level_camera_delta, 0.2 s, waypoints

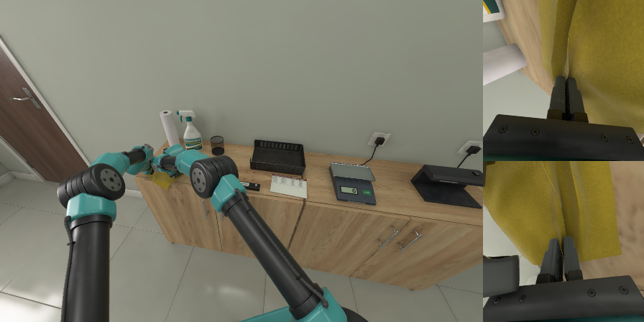R -359 688 702, -32 91 26, 63 -1 78, 7. L -475 686 776, 14 67 73, -43 71 -56, 2. Camera 711, 0 65 76, 100 0 0

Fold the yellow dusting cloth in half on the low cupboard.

R510471506499500500499 L512471505499499501503
